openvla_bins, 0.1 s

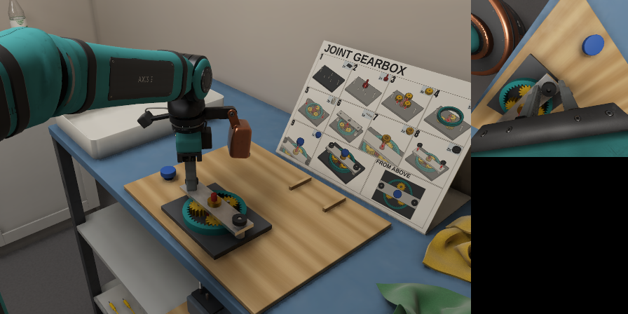R -92 46 944, 0 87 50, -10 -50 86, 35. Camera 591, -1 -86 -51

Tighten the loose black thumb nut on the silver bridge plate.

128 128 128 128 92 107 82
